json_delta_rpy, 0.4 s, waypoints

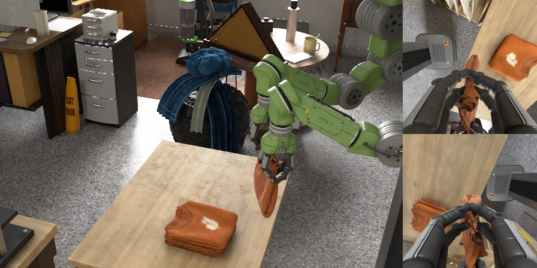R 435 -63 228, 0 6 -100, -100 0 0, 0, tips 19 -4 147, 18 5 147, -18 10 146, -18 -7 143. L 432 91 229, 0 -6 -100, 100 0 0, 0, tips 18 2 147, 18 -7 148, -18 -7 148, -18 11 148. Base. Camera 710 1213 1024, -5 -86 -50, -100 5 1

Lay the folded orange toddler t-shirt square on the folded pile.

{"right": {"position": {"x": -0.2, "y": -0.2, "z": 0.2}, "thumb": {"thumb_x": -0.1, "thumb_y": 27.5, "thumb_z": -17.7}, "index": {"index_x": 0.0, "index_y": -39.5, "index_z": -28.7}, "middle": {"middle_x": 0.0, "middle_y": -33.9, "middle_z": -21.8}, "ring": {"ring_x": 0.0, "ring_y": 29.6, "ring_z": -19.0}}, "left": {"position": {"x": -0.2, "y": -0.1, "z": 0.2}, "rotation": {"roll": 0.0, "pitch": 0.0, "yaw": -0.1}, "thumb": {"thumb_x": 0.0, "thumb_y": -27.3, "thumb_z": -18.1}, "index": {"index_x": 0.0, "index_y": 40.0, "index_z": -28.8}, "middle": {"middle_x": 0.0, "middle_y": 40.1, "middle_z": -28.5}, "ring": {"ring_x": 0.0, "ring_y": -40.3, "ring_z": -28.0}}, "base": {"forward": 6.6, "left": 16.5, "turn_left": -1.6}}
